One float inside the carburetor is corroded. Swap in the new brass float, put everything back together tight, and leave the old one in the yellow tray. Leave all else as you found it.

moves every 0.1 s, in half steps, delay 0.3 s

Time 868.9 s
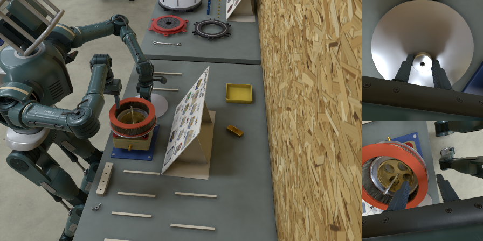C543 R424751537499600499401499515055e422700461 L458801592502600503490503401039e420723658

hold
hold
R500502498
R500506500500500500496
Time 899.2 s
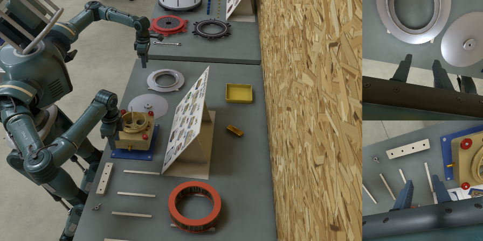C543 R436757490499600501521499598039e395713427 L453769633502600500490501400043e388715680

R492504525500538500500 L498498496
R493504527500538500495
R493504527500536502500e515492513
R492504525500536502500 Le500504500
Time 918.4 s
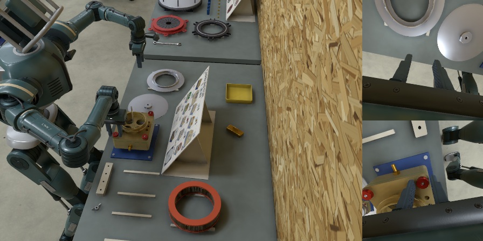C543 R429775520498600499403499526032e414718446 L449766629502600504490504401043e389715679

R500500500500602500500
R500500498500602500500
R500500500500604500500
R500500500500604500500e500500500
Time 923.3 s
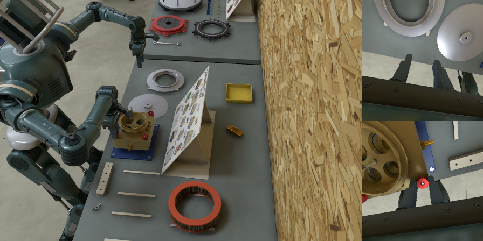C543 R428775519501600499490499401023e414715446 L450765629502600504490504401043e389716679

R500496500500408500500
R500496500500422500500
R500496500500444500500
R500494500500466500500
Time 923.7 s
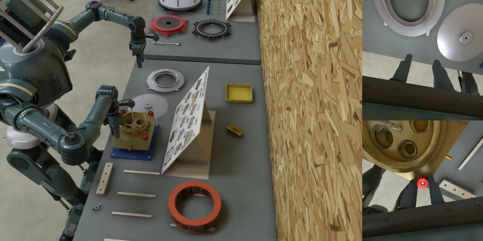C543 R428775519501600500562499421023e414714446 L449766629502600504490504401043e389715679

R500494500500484500500
hold
hold
R500494500500500500514
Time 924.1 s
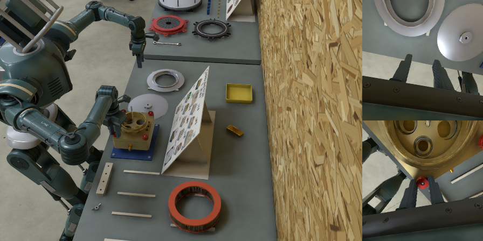C543 R428775518501600500586499449023e414714446 L449766629502600504490504401043e389715679

R500494500500500500509
hold
R498502500
hold
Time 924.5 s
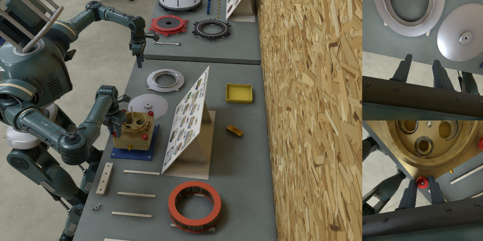C543 R428774519502600500587499450029e414714446 L449766629502600504490504401043e389715679

R498506500
R500508500500502500500
R500506500500510500500
R500502500500524500500
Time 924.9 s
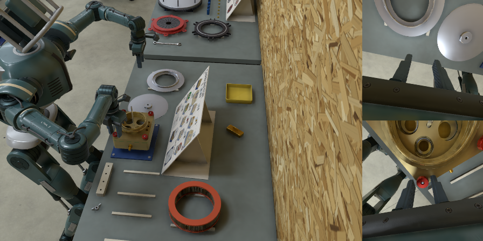C543 R428775519502600500586499450032e414714446 L449766629502600504490504401043e389715679

R500500500500546500500
R500500500500568500500
R500500500500586500500
R500500500500598500500
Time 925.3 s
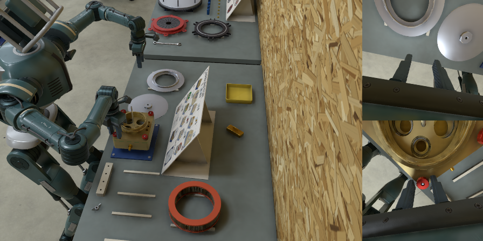C543 R428775519501600500579499438032e414715446 L449766629502600504490504401043e389715679

R500500500500602500500
R500500500500602500500
R500500500500602500500e500500498
R500500500500602500500
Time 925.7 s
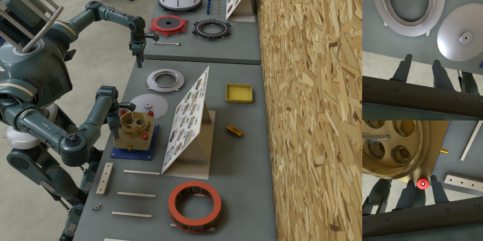C543 R428775519501600499522499403032e414716446 L449766629502600504490504401043e389715679

R500498500500602500500
R500498500500602500500
R500500500500602500500
R500500500500602500500
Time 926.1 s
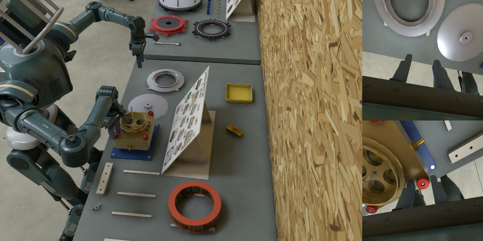C543 R428775520500600498447499415032e414717446 L449766629502600504490504401043e389716679

R500500500500602500500
R500500500500602500500
R500500500500602500500
R500500500500602500500
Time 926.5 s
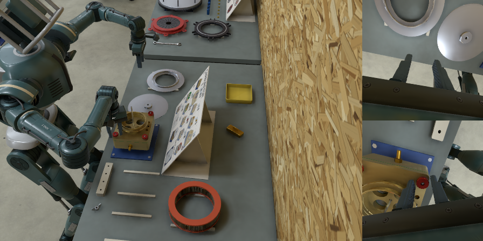C543 R428775520499600499403499477032e414719446 L449766629502600504490504401043e389716679

R500502500500604500500e500500500
R500502500500602500500 Le498492500
R500500500500602500500
R500500500498602500500
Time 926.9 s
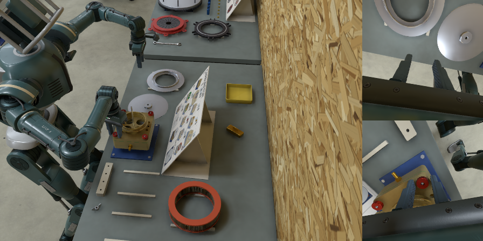C543 R429775520498600500415498553032e413720446 L449766629502600504490504401043e389716679

R500500500498602500500
R500498500500604500500
R498500500500602500500
R500500500500602500500
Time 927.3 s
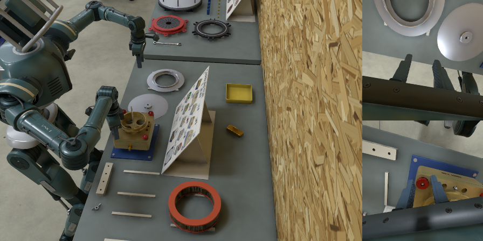C543 R430775520498600501477499597032e413720446 L449766629502600504490504401043e389715679

R500500500500602500500
R500500500500600500500
R500500500500592500500
R500500500500578500500
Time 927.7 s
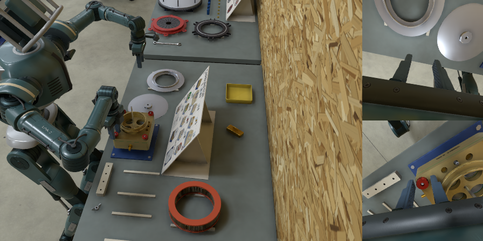C543 R429775519499600502553499585032e413723446 L449766629502600504490504401043e389715679

R500500500500556500500
R500500500500534500500
R500500500500516500500
hold
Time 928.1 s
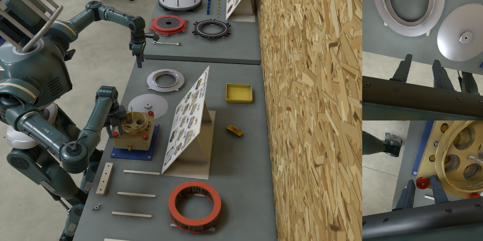C543 R429775519501600502593499536032e413725446 L449766629502600504490504401043e389715679

hold
R500500500500500500468
hold
hold
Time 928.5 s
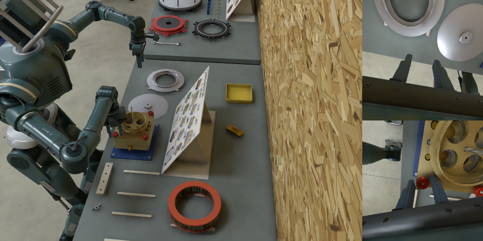C543 R429775519501600502597499525032e412725446 L449766629502600504490504401043e389715679

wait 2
R500496500
R500492500500498500500
R500490500500488500500
R500490500500474500500
R500490500500454500500
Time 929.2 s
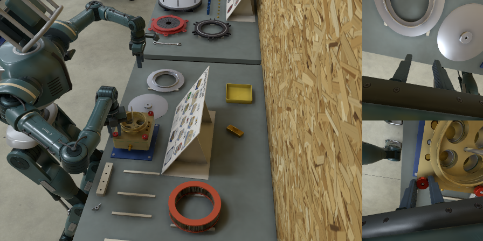C543 R429775519501600502597499525023e413725446 L449766629502600504490504401043e389715679

R500490500500432500500
R500490500500414500500
R500490500500404500500
R500490500500400498500e504480500
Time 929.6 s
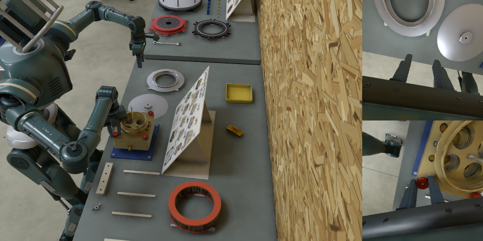C543 R429775519500600502590499544023e413725446 L449766629502600504490504401043e389715679

R500490500500398498500
R500490500500396500500
R500490500500396500500
R500490500500398498500
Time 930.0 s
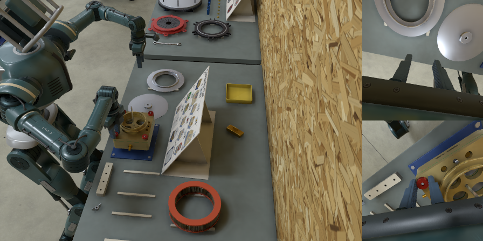C543 R429775519499600502539499592023e413723446 L449766629502600504490504401043e389715679

R500490500500398498500
R500490502500398500500
R500490502500398500500
R500490502500398500500
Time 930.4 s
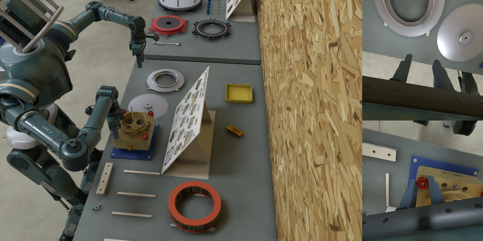C543 R429775520498600500462499593023e413722446 L449766629502600504490504401043e389716679

R500490500500396500500e500484498
R500492500500396500500
R500502500500398500500
R500504500500398502500
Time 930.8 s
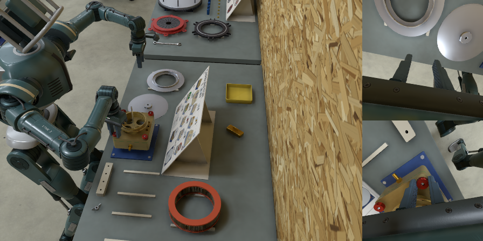C543 R429775520498600499408499539023e414721446 L449766629502600504490504401043e389716679

R498502500500398502500
R500502500500398500500
R500502500500398500500
R500500500500398500500
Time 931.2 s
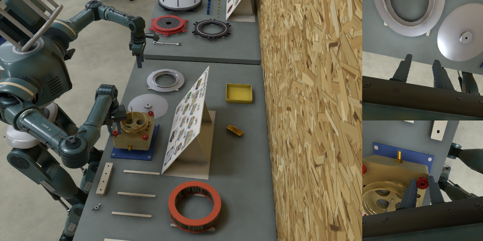C543 R428774520499600498408499462023e414718446 L449766629502600504490504401043e389714679

R500500500500398500500
R500500500500398500500
R500500500500398500500
R500500500500398500500
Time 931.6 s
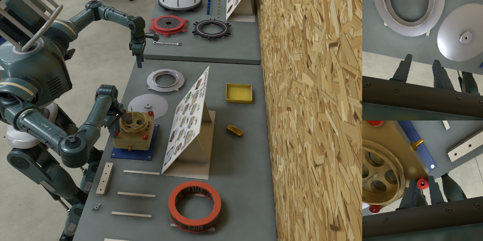C543 R428774520501600499461499408023e414717446 L449766629502600504490504401043e389714679

R500500500500400500500
R500500500500408500500
R500500500500422500500
R500500500500444500500
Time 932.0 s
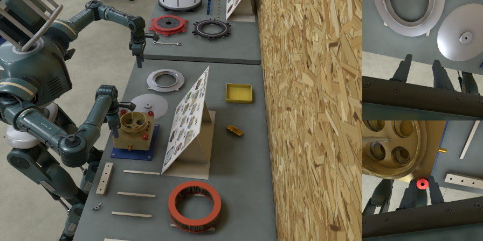C543 R428774519502600500538499407023e414717446 L449766629502600504490504401043e389714679

R500500500500466500500e502490502
R500498500500484500500
hold
hold
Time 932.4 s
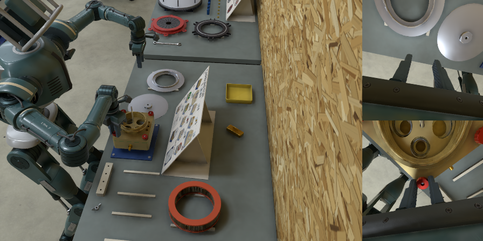C543 R428774519502600501583499444023e414716446 L449766629502600504490504401043e389714679

hold
hold
R500496500
R498492500
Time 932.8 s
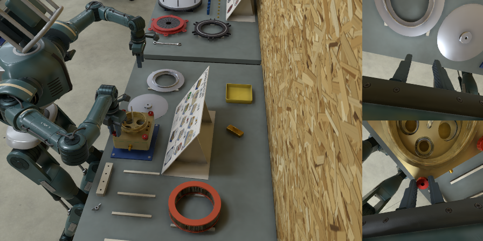C543 R428774519502600501587499450023e414715446 L449766629502600504490504401043e389716679

R498488498
R500486498
R502484500
R500486498498504500500
R500488496500510500500
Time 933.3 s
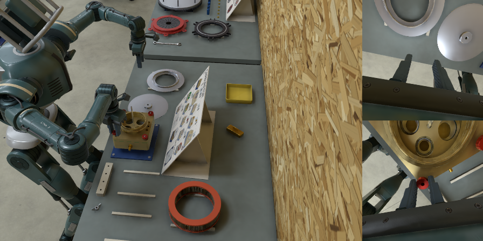C543 R428772519502600501586499450023e414714445 L449766629502600504490504401043e389716679

R499490490500516500500
R498494484500524500500
R498500482500532500500
R496502478500536500500
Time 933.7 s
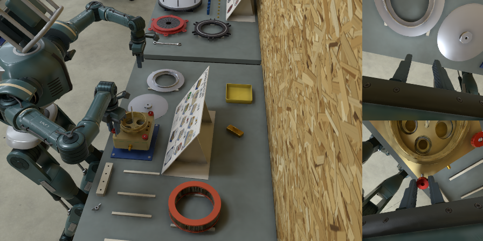C543 R428769518502600501585499447023e414712445 L449766629502600504490504401043e389716679

R496502478500538500500
R498502478500538500500
R498502478500536500500
R496502478500536500500
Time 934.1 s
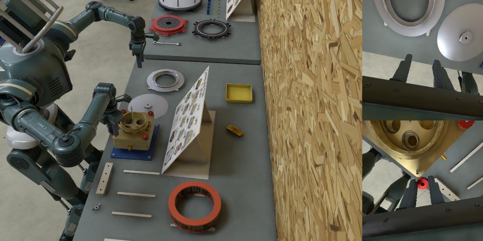C543 R427769514502600500570499429023e411712442 L449766629502600504490504401043e389716679

R496500478500538500500
R496500478498538500500
R496502478498536502500
R496502478500536502500
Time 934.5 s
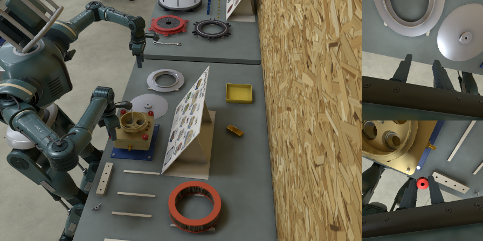C543 R427769510502600500547499412023e407713437 L449766629502600504490504401043e389716679

R498502478500536500500
R498500478500536498500
R496500478500538500500e480494484
R496502480500538500500
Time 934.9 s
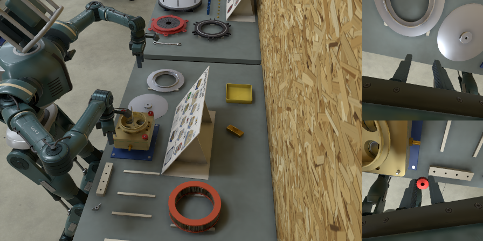C543 R426769505501600499520499402023e403713434 L449766629502600504490504401043e389716679

R496502480500536500500
R496502478500536500500
R496502476500538500500
R496502478500538500500
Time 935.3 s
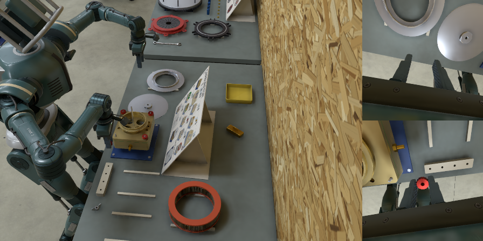C543 R425770500501600499491499400023e399713430 L449766629502600504490504401043e389716679

R496502478500536500500
R498504476500536500500
R498506476500534500500
R496508476500534500500
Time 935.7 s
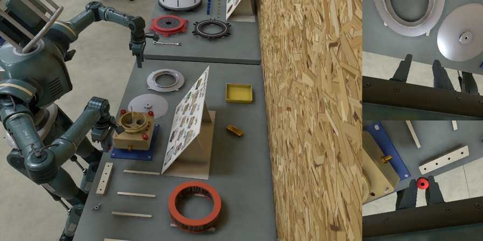C543 R424770496501600499463499407023e394713427 L449766629502600504490504401043e389716679

R496512474500534500500
R493514473500534500500
R493514473500534500500
R493512473500532500500
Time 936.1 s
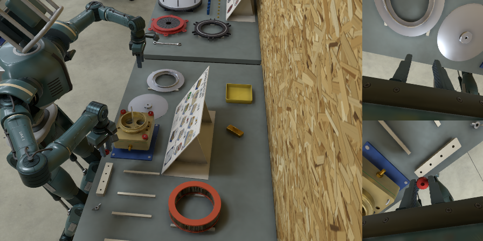C543 R423771491500600498439499421023e389714424 L449766629502600504490504401043e389716679

R493512473500532500500
R494514474500534500500
R494514474500534500500e475496490
R495514472500532500500 Le498496500
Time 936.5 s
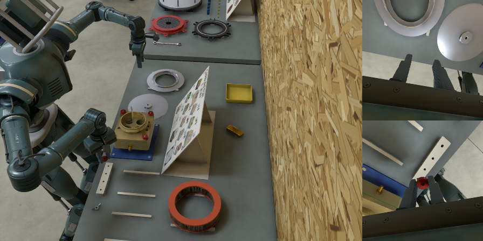C543 R422774485500600499421499439023e382715421 L449766629502600504490504401043e389716679

R495512472500532500500e473500491
R493514473498534500500 Le498494500
R493512473498534500500e473506493
R496512474500534500500
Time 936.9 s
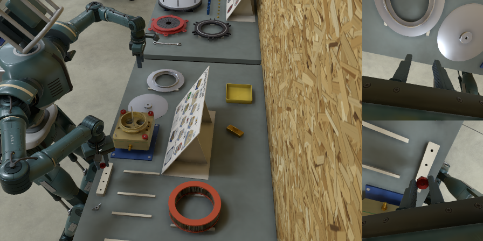C543 R421777479499600499408499461023e376714418 L449766629502600504490504401043e389716679

R493516473500534500500
R496512474500532500500
R496514476500528500500
R496518480500526500500
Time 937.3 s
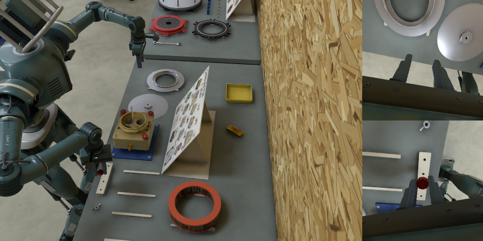C543 R420781473499600498401499487023e370715417 L449766629502600504490504401043e389716679

R497522486500518500500
R497526490500510500500
R498528496
R500530500
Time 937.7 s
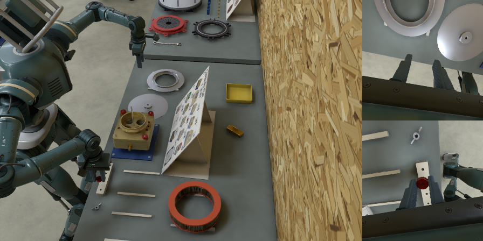C543 R419784468499600499400499510023e365715416 L449766629502600504490504401043e389716679

R500528500
R500524500
R500520500
R500516500
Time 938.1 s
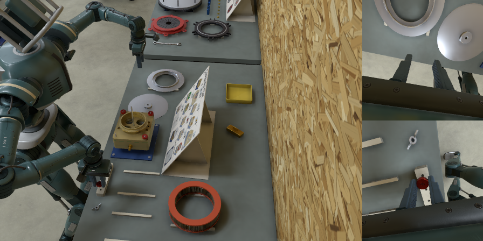C543 R419790467498600499401499514023e365717416 L449766629502600504490504401043e389716679

R502510500
R500506500
R500504500
hold
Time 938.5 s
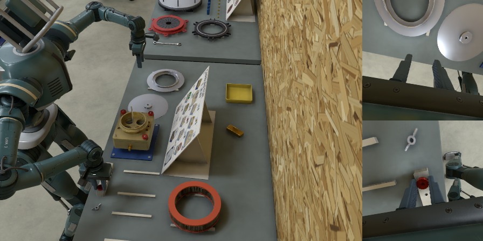C543 R419795467498600499401499514023e366718416 L449766629502600504490504401043e389716679

R500502500500502500500
hold
hold
R500502500500500500515
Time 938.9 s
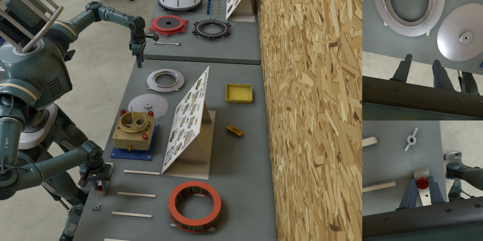C543 R419796467499600499401499514023e367718416 L449766629502600504490504401043e389716679

R500502500500500500510
hold
hold
hold
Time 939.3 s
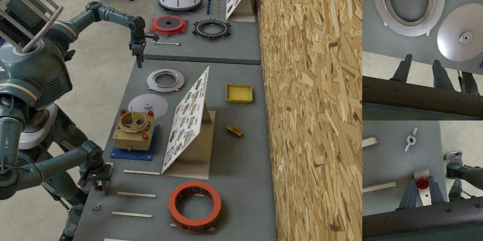C543 R419796467499600499401499515028e367718416 L449766629502600504490504401043e389716679

hold
R500498500
R500496500
R500490500
R500484500
R500480502500504500500
R502478504500508500500
